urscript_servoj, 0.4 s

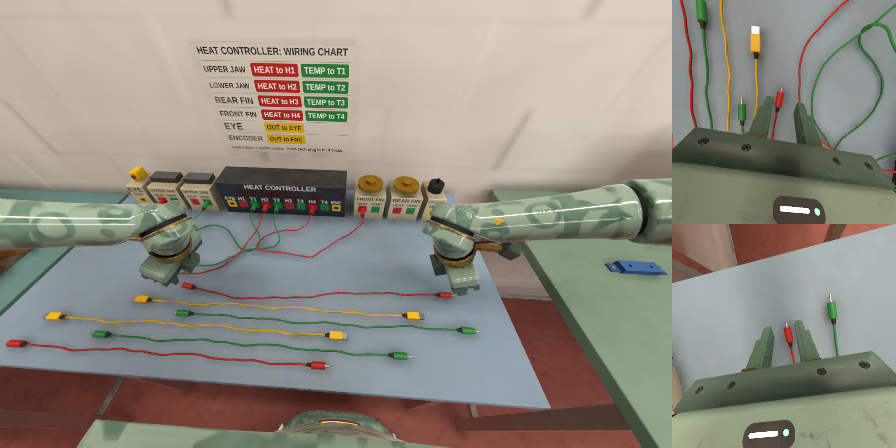R joints 100 39 -118 116 -140 109 -47, 406 -260 72, 2 -42 -91, -100 -2 -1, 30. L joints 109 63 -129 123 -148 100 -66, 393 386 75, 9 41 -91, 98 -18 2, 30. Torso joints 349. Base. Camera 141 5 535, 68 4 -73, 6 -100 0
servoj([1.7530, 0.6872, -2.0648, 2.0224, -2.4464, 1.9076, -0.8240]) # right
rq_move(185) # right
servoj([1.8973, 1.0998, -2.2457, 2.1426, -2.5866, 1.7430, -1.1501]) # left
rq_move(185) # left
set_torso([0.349])
set_base([0.000, 0.000, 0.0000])

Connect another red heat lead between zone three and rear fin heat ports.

servoj([1.6734, 0.6348, -2.0689, 1.9679, -2.4761, 1.8672, -0.7734]) # right
rq_move(192) # right
servoj([1.8018, 1.0920, -2.2530, 2.0965, -2.6272, 1.6618, -1.0943]) # left
rq_move(196) # left
